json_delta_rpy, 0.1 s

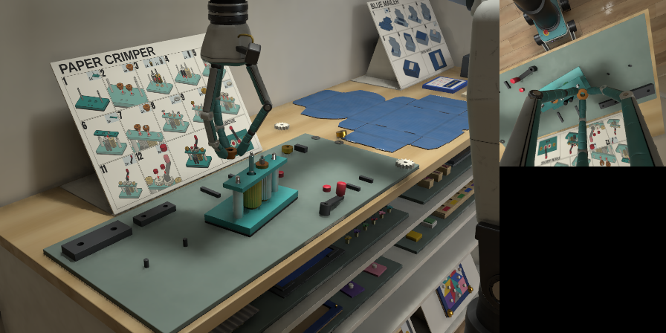R 440 120 155, 0 2 -100, 76 65 1, 18, tips 0 -16 199, 14 8 199, -13 7 199. Base. Camera -152 692 485, 63 -66 -40, -72 -69 -1

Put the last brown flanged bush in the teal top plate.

{"arm": {"position": {"x": 2.8, "y": -11.8, "z": 0.5}, "rotation": {"roll": 0.2, "pitch": 0.0, "yaw": -3.8}, "grip": 0.02}}
